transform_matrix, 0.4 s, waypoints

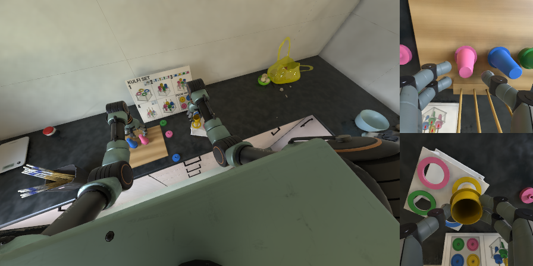R 565 -160 168, 2 0 -100, -8 100 0, 33, tips 0 -27 145, 12 24 147, -12 23 147. L 593 197 123, 0 0 -100, 0 100 0, 40, tips 0 29 146, 12 -28 147, -12 -28 147. Base. Head -20 61. Camera 117 -22 832, 45 -16 -88, -33 -94 0
right matrix: -0.997 -0.078 0.019 0.565 -0.078 0.997 -0.002 -0.160 -0.018 -0.003 -1.000 0.168; gripper: 0.033; thumb: 0.000 -0.027 0.145; index: 0.012 0.024 0.147; middle: -0.012 0.023 0.147
left matrix: -1.000 0.001 -0.003 0.593 0.001 1.000 -0.002 0.197 0.003 -0.002 -1.000 0.123; gripper: 0.040; thumb: 0.000 0.029 0.146; index: 0.012 -0.028 0.147; middle: -0.012 -0.028 0.147
base: 0.000 0.000 0.000
head: -0.340 1.070

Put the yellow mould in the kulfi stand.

right matrix: -0.997 -0.078 0.025 0.566 -0.078 0.997 -0.005 -0.159 -0.025 -0.007 -1.000 0.157; gripper: 0.019; thumb: 0.000 -0.016 0.142; index: 0.012 0.015 0.145; middle: -0.012 0.015 0.145
left matrix: -1.000 0.001 -0.003 0.594 0.001 1.000 -0.002 0.198 0.003 -0.002 -1.000 0.112; middle: -0.012 -0.027 0.146
